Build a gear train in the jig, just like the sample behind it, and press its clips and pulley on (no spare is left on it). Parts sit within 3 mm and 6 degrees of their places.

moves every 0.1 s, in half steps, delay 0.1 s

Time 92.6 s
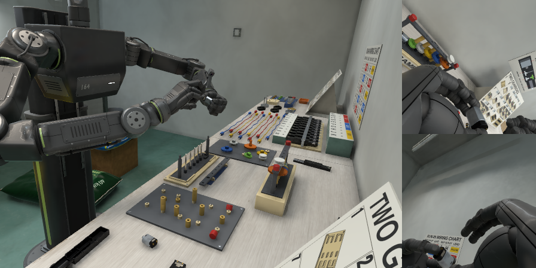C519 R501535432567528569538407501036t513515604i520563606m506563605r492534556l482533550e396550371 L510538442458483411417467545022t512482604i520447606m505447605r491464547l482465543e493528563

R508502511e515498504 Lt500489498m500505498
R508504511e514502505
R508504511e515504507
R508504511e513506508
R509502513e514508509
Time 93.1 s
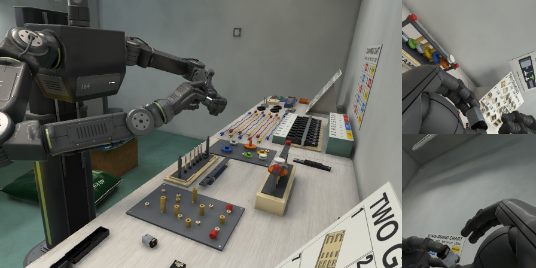C519 R503536434567528569538407501036t513515604i520563606m506563605r492534556l482533550e398550371 L510538442458483411417467545022t511482604i520447606m505447605r491464547l482465543e493528563

R509502513e514506509
R510502510e513506508
R508504511e513506508
R508504511e513506508
R509504513e514506509
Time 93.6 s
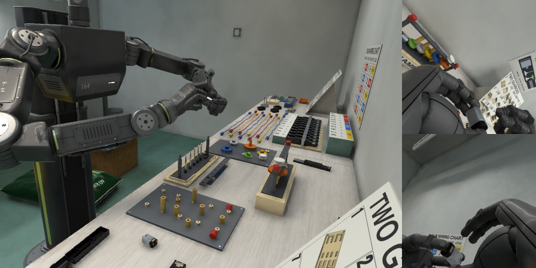C519 R505536436567528569538407501036t513515604i520563606m506563605r492534556l482533550e401551373 L510538442458483411417467545022t511482604i520447606m505447605r491464547l482465543e493528563

R510502510e514506509
R508502511e514506509
R508502511e513506508
R507502512e513506508
R505500511e510504507
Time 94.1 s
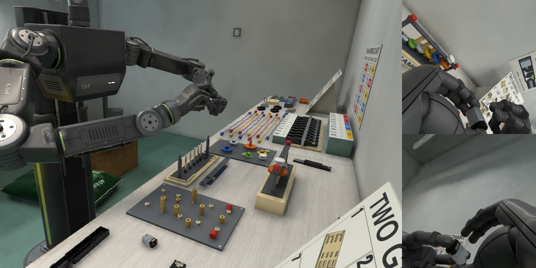C519 R507537438567528569538407501036t513515604i520563606m506563605r492534556l482533550e403552375 L510538442458483411417467545022t511482604i520447606m505447605r491464547l482465543e493528563

R503500508e509502506
Re505500504
hold
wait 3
Rt500506500i500494500m500495500
R498498501
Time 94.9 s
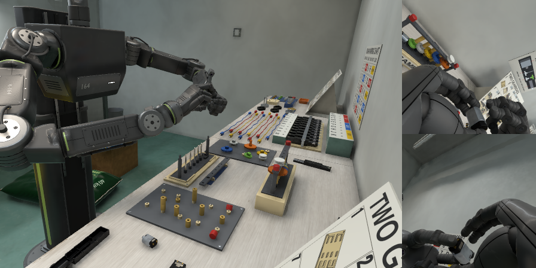C519 R508538439567528569538407501036t513515604i520563606m506563605r492534556l482533550e404553376 L510538442458483411417467545022t511482604i520447606m505447605r491464547l482465543e493528563

Ri500494500m500495500
Rt500504500i500494500m500495500
Rt500504500i500494500m500495500
Rt500504500i500494500m500495500
Rt500504500i500493500m500495500
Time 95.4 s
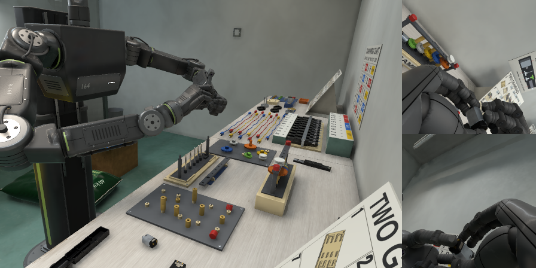C519 R508537439567528569538407501020t513522604i520554606m506555605r492534556l482533550e404553376 L510538442458483411417467545022t511482604i520447606m505447605r491464547l482465543e493528563

Rt500502500i500499499m500495500 Lt502489498i499506498m500505499
Ri499496499m500499500
Rt501507498i499495498m499498498r500500499l500500499
Rt501510497i499493498m499497498r500500497l500500498
Rm499496498
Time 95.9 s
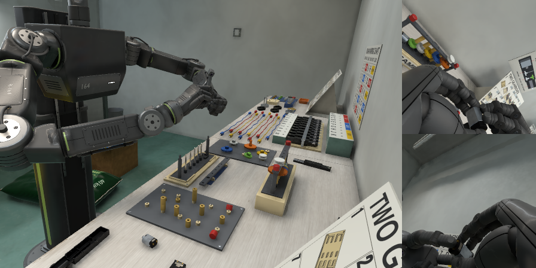C519 R508537439567528569538407501016t513524605i520552606m506553606r492534555l482533550e404553376 L510538442458483411417467545022t511482604i520448605m505447606r491464547l482465543e493528563

Rt501509498i499492498m500495499l501500498
Rr500500498l501500498
Rr500500498
Rm500496498r500500498l500500498 Lt502494499i500503499m500503499
Lt501500500i500499500m500501500
Rr500500498l500500498 Lt500501500m500499500
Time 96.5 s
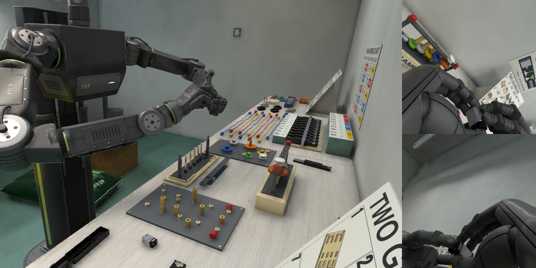C519 R508537439567528569538407501014t513525605i521551606m505552605r492534551l483533546e404553376 L510538442458483411417467545023t511482604i520447605m505447606r491464547l482465543e493528563

Lt500501500i500498500m500498500
Lt500502500i500498500m500497500
Rt501510497r500501498l500501499 Lt500503500i500497500m500497500
Lt501507500i500487500m500488500r500502502l500500502
Rt502507498i499495498m500498499 Lt501508500i500482499m500483499r500501502l500501503
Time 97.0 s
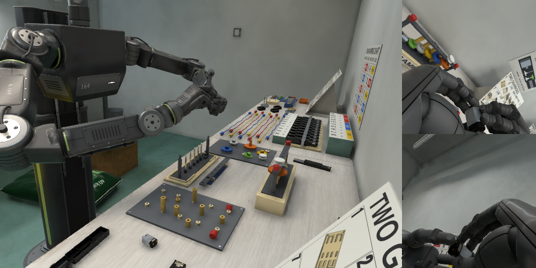C519 R508537439567528569538407501014t512525605i521551606m505551605r492534549l482534544e404553376 L510538442458483411417467545029t511486604i520444605m505443606r491464547l482465543e493528563

Rr499501500 Lt501505500i500484499m500483498r500502506l500501505
Rm500499500 Lt501500500i500495500m500495499
Li500502500m500502500r500500503
Lr500500502l500500501
L500498503i500502500l500500501
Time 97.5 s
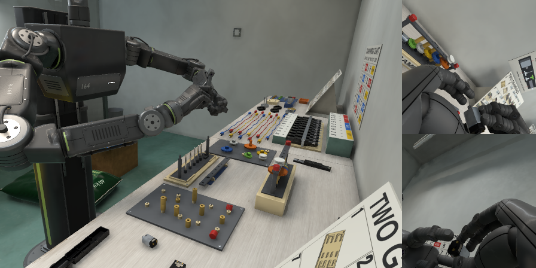C519 R508537439567528569538407501013t512525604i521551606m506551605r491535548l482534544e404553376 L510538442458483411417467545048t512490604i520430605m505430605r491466553l482466548e493528563

L502500509r500500502l501501502
L506502518
L510504527
L514506532
L516506535
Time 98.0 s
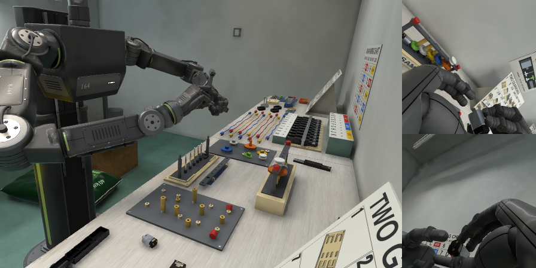C519 R508537439567528569538407501013t512525604i521551606m506551605r491535548l482534544e404553376 L512539444458483411417467545046t512490604i520431605m505431605r491466555l482467550e491531565

L515506534
L513504531
L507502522
hold
hold
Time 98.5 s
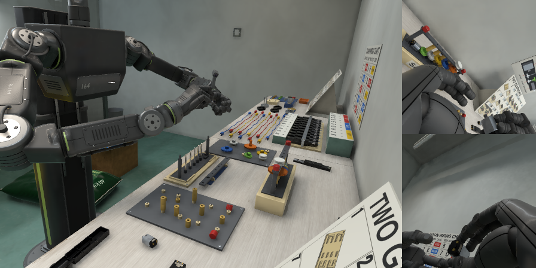C519 R508537439567528569538407501013t512525604i521551606m506551605r491535548l482534544e404553376 L515540450458483411417467545046t512490604i520431605m505431605r491466555l482467550e485540569

Rt503507498i498494498r500500501l500500501
hold
hold
hold
hold
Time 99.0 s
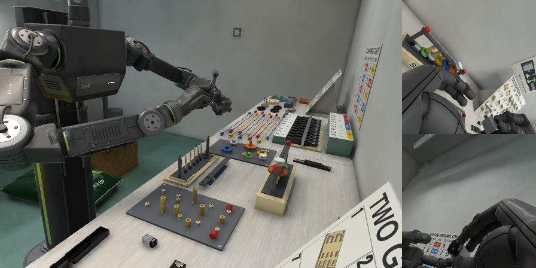C519 R508537439567528569538407501013t513525604i520551606m505550605r491535549l482534545e404553376 L515540451458483411417467545046t512490604i520431605m505431605r491466555l482467550e484541569

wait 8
Rt501506499i499495499m500501501 L494498495502500499500t500495500i500505500m500504500
Rt501505499 L489496488504500499500
Rr500500501l500500501 L481492477506502498500m500504500
Rm500499499 L478492474508500497500t500497500r500500499l500500499
L477492472508500497500t500499500r501500500l499500500
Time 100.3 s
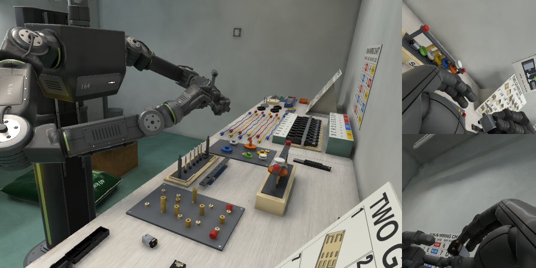C519 R508537439567528569538407501014t513525604i520551606m506551606r491535549l482534545e404553376 L513540449458485411417466545038t512486604i520436605m505435605r491466555l482467550e486537568

L482494476t500497500i500501500m500501500l500500499
L486494481504498499500t500501500l500500501
L488496484t500501500
Lr499500500
hold
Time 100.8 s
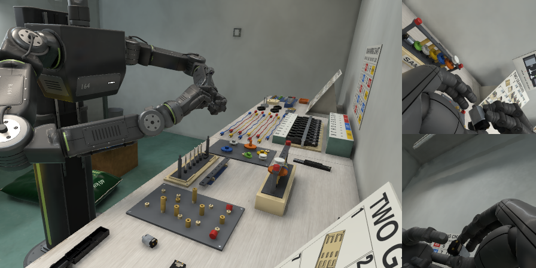C519 R508537439567528569538407501014t513525604i520551606m505550605r491535550l482534546e404553376 L510539444458488410417466543036t512485605i520437605m505436605r492466555l482467550e493521564

L496498498502500499500
Lt500497500i500502500m500502500
Lt500495500i500504500m500504500
Lt500495500i500504500m500504500
Lt500495500i500499500m500504500
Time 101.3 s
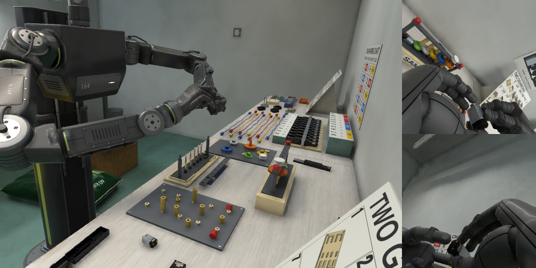C519 R508537439567528569538407501014t513525604i520551606m505550605r491535550l482534546e404553376 L510539443459489410416466543032t512483605i520438605m505438605r491466555l482467551e494519564

Lt500496500m500504500
Rt500505499 Lt500496500m500504500
Lt500501500m500504500
Lt500496499i500502500m500501500l500500499
Lt500495499r500500498l501500498
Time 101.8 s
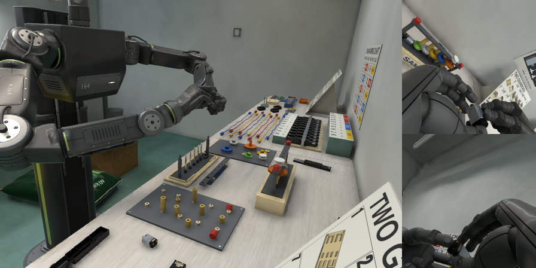C519 R508537439567528569538407501014t513524604i520551606m505550604r491535550l482534546e404553376 L510539443458489410416466543027t512479605i520437605m505442605r491466555l482467551e494519564

Lt501494499i500503500
Lm500502499r500500497l501500498
Lm500503499l500500498
hold
Rt500504499i500497499 Lm500503499r500499498l500499499
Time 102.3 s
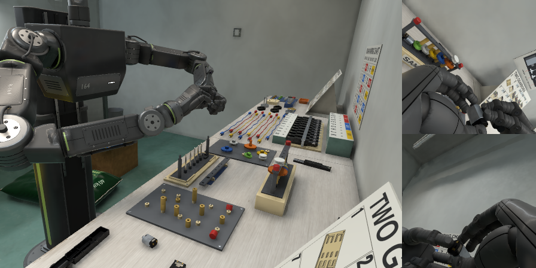C519 R508537439567528569538407501014t513524604i520551606m505550604r491535550l482534546e404553376 L510539443458489410416466543025t513478604i520439605m505442605r491466553l482467548e494519564

Rt500501500i500499500
Rt500499500i500501500m500501500
Rt500499500i500501500m500502500
Rt500498500i500502500m500503500
Rt500497500i500503500m500503500
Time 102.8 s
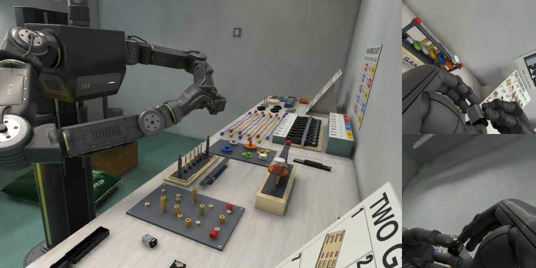C519 R508537439567528569538407501017t512523605i520552606m506551604r491535550l482534546e404553376 L510539443458489410416466543024t513478604i520439605m505442605r491465551l482466547e494519564

Rt500495500i499506500m500505501r500500501l500500501
Rt500497500i500506500r500499502
Rt501500500i500503499m500504500r500498503l500500501
Rt500501500m500502500r500499503l500500501
Rl500500501
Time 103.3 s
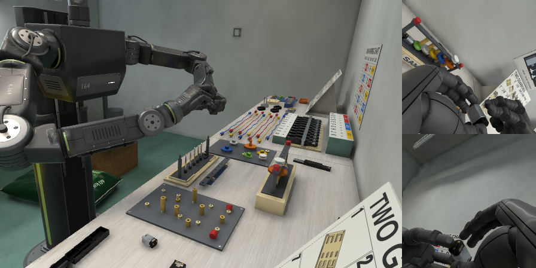C519 R508537439567528569538407501026t513520605i520558606m506557605r491534553l481534547e404553376 L510539443458489410416466543024t513477604i520440605m505442605r491465551l482466547e494519564

R498500501503500500500r500500502l501499503
R497500502508500501500 Lt499496499m500503499l500500499
R498502504513498501500l501499502
R498504504517496500500
R498506504517496500500
R498504504514496499500
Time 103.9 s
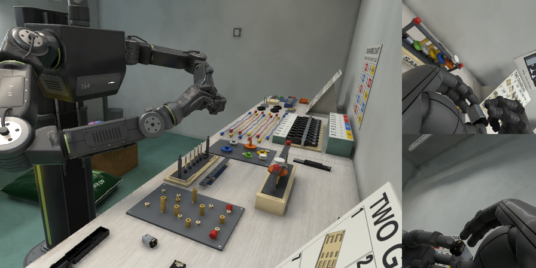C519 R508538440567524571538408496026t512520605i520558605m506558605r491533555l482533550e404555377 L510539443458489410416466543023t513477604i520440605m505442605r491465551l482466546e494519564

R498502504510498500500
hold
hold
Rt500504500i500497500m500497500
Rt500506500i500495500m500495500
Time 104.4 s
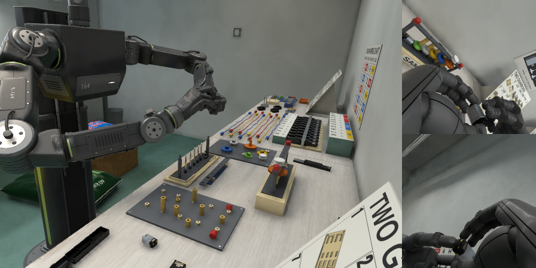C519 R508538440565520573538408490026t512520605i520558605m506558605r491533555l482533550e405556379 L510539443458489410416466543023t513477604i520440605m505442605r491465551l482466546e494519564

Ri500495500m500495500
Rt500505500i500495500m500495500
Rt500500499i500495500m499500500
R497500500t500503499i500499499m500498499
Rt501507498i499498499m500496498r500501498l500500499
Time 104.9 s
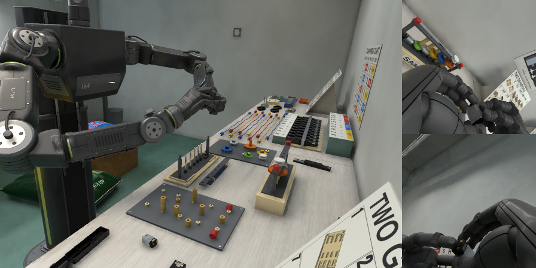C519 R508538440565520573538408490017t512524605i520553606m505554606r491533555l482533550e405557379 L510539443458489410416466543023t513477604i520440605m505442605r491465551l482466546e494519564

Rr500500497l500500498
hold
Ri500497499r500500498l500500498
Rr500500498l500500498
hold
hold
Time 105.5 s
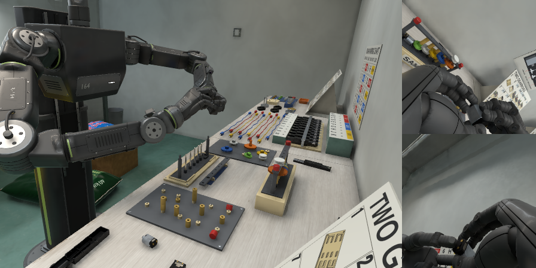C519 R508538440565520573538408490015t513525604i520553605m506554605r491534551l482533547e405557379 L510539443458489410416466543023t512477604i520440605m505442605r491465551l482466546e494519563

Rr500501499l500501499
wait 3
Lt500499500m500502500
Lt500499500m500501500
Lt500501500i500499500m500499500
Lt500502500i500498500m500498500
Lt500503500i500497500m500497500
Lt500503500i500496500m500496500
Lt500510500i500492500m500490500r500500502l500500501
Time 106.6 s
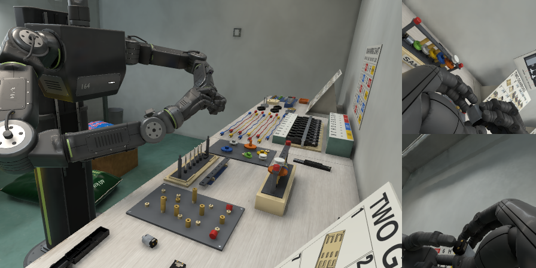C519 R508538440565520573538408490015t513525604i520553605m506554605r492534550l482534546e405557379 L510539443458489410416466543027t512479605i520438605m505441605r491465551l482466546e494519564

Lm501489500r500501502
Lt500508500i500497500m501490500r500501504l500500501
R497498500 Lm500498500l500500501
Lm500502500l500500501
Lr500500501l501501503
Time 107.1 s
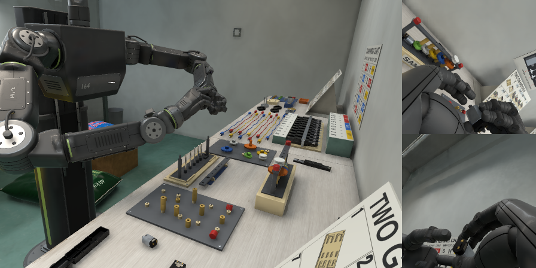C519 R508538440565520573538408490015t513525604i520553605m506554605r492534550l482534546e404557379 L510539443458489410416466543047t512489605i520431605m505428605r492466554l482466547e494519564

L500500503
L502500509
L507500520
L511502529
L514502537
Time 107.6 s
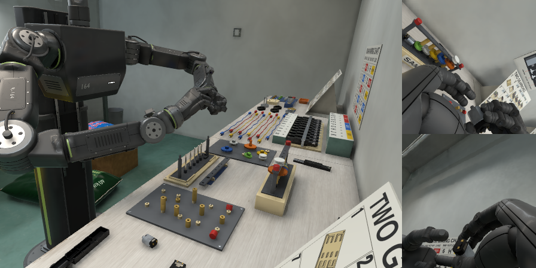C519 R508538440565520573538408490015t513525604i520553605m506554605r492534550l482534546e404556379 L510539444458489410416466543046t512490605i520432605m505431605r492466555l482467550e493520565

L518502541
L518502541
L516502538
L509502528
hold
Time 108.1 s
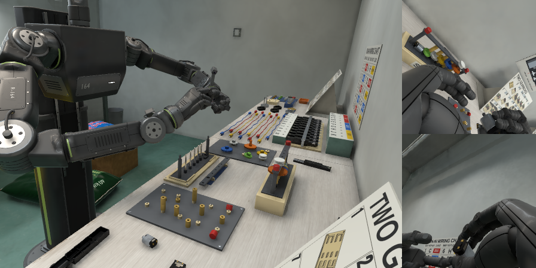C519 R508538440565520573538408490015t513525604i520553605m506554605r492534550l482534546e404556378 L514539452458489410416465543046t512490605i520432605m505431605r492466555l482467550e486533571

hold
L498498501
Rt499506499r500501499
hold
hold
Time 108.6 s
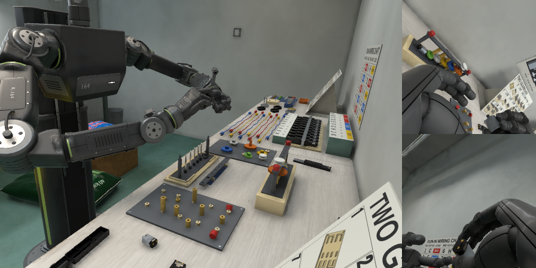C519 R508538440565520573538408490015t513525604i520553605m506554605r492535550l482534546e404556378 L515540454458489410416466543046t512490605i520432605m505431605r492466555l482467550e484536572

L498498501
R497500500498500501500 L500498503502502499500
R497500500498502504500 L502500506504502495500
R496500501496504508500 L504500509507504492500
R497500502494508512500 L508500514509506488500
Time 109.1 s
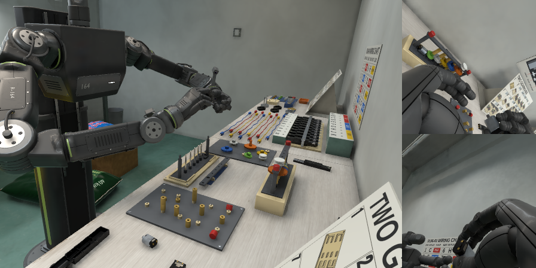C519 R508539440565520573539408491015t512525605i520553605m506554605r492535550l482534545e404556378 L515540454458489410416466543046t512490605i520432605m505431605r492466555l482467550e484536572

R495500504491510514500 L511500519512506486500
R496502505489512518500 L515500524514508482500
R496502505488514521500 L520500527517510480500
R495502506485518523500 L524500532519512476500
R495502506483520527500 L529500536523514473500
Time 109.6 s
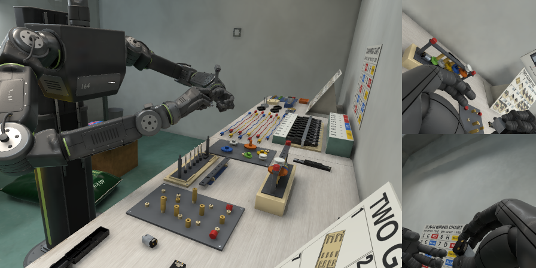C519 R508539441567531567548412493015t512525605i520552605m506554605r492535550l482534545e402559380 L517540458453501411415470544046t512490605i520432605m505431605r492466555l482467550e483536574

R494504509481522531500e502546546 L531498542525516469500
R494506509480524534500t501506498e511542549 L532498544526516468500
R496506508479524535500e520534547 L532498544528516467500
R495506506477526537500e530522540 L532498544528516467500
R496506505478526538500e540510535 L534500542527516465500
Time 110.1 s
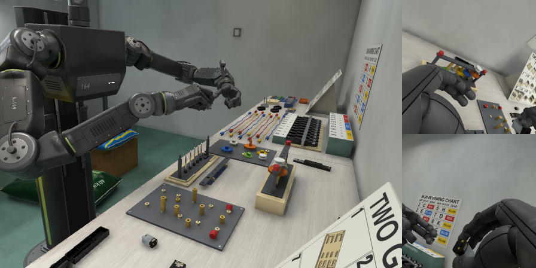C519 R507541442567552553564423495015t512525604i520552605m506553605r492535550l482534545e403567388 L523541466447524418415479549046t512490605i520432605m505431605r492466555l482467550e484533575

R498506507478526538500 L532500541527518465500
R498506507478526538500 L530504535528518467500
R497506510477526537500 L527508527528516467500
R497506510478526538500e568472515 L526514518528516467500
R497506510478524538500e574438483 L524520512528516467500
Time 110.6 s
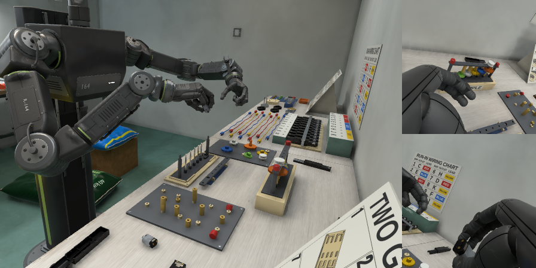C519 R507544443559574533580440493015t513525604i520552605m506553605r492535550l482534545e411567394 L530543474447550431417488555046t512490605i520432605m505431605r492466555l482467550e486530574

R497504510478524538500e579408462 L525522507528516467500
R497504512477522537500e585348427 L524524505528516467500
R498506511477524537500e589280412 L522524503527516465500
R498508504479524535500e584236426 L521524505527516465500
R499512496479526535500e572234462 L521526505527516465500
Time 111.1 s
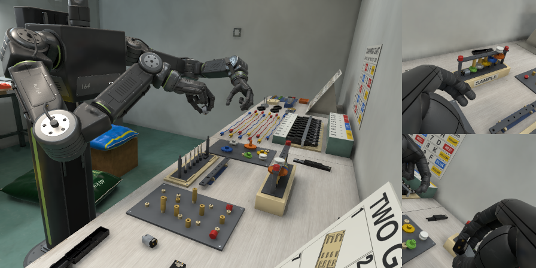C519 R506545446542590513591459488015t513525604i520552605m506553605r492535550l482534545e427548386 L535548476454572448422495562046t512490605i520432605m505431605r492466555l482467550e489528570

R498512491479528535500e561262505 L521526505528516467500e514496475
R500518497480528537500e558304545 L522526503530516466500
R505526506477526537500e557344570 L521528502530516466500
R510536517478526538500e559378593 L521530502528516464500
R512542526477526537500e558408609 L521530502528516464500
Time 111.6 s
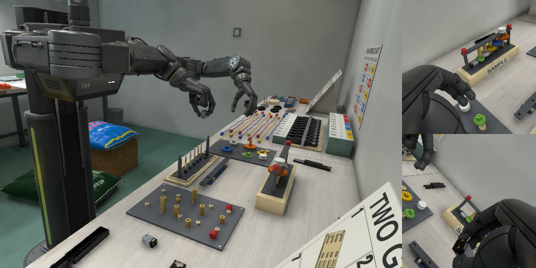C519 R506550446521598495595478477015t513526604i520552605m506553605r492535550l482534545e440505386 L540554478467588467429499570046t512490605i520432605m505431605r492466555l482467550e491528566

R513546531479524535500e555434616 L521530502527516465500
R511546532479524533500e549454618 L520528503526516468500
R511544529481520531500e542472611 L518522501523514471500
R510542527483518527500e536488603 L513522501523514473500
R508542521488514521500e528504581 L512518499519512476500
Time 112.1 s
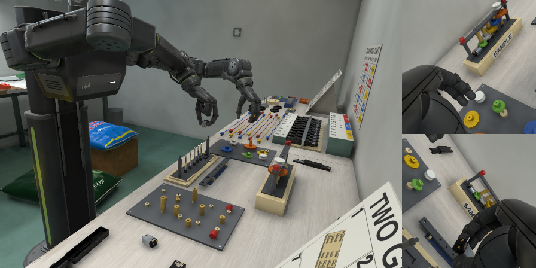C519 R508559451495598479593497463015t513526604i520552605m506553605r492535550l482534545e450491407 L545560479484598486436501577046t512490605i520432605m505431605r492466555l482467550e493527562

R503542515491510514500 L509514498517510480500
R500542507 L507512500513508483500
R498538504 L506510501511506487500
R498532501 L503508500507504490500
R498522501
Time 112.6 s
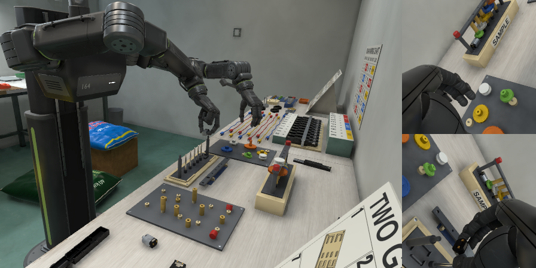C519 R509567454484595474590503457015t513526604i520552605m506553605r492535550l482534545e454493418 L548564479497600498442500581046t512490605i520432605m505431605r492466555l482467550e494527561

R497514500 L500500500504502495500
hold
hold
hold
hold
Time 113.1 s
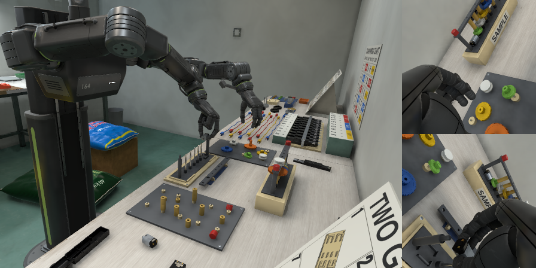C519 R509570454484595474590503457015t513526604i520552605m506553605r492535550l482534545e454495419 L549564480500600500443500582046t512490605i520432605m505431605r492466555l482467550e494527560

hold
R497500500
R497502500
R497506500e502514499
R497510500e503518498
R497512500e503520498
R497514500 L497498500
R497514500
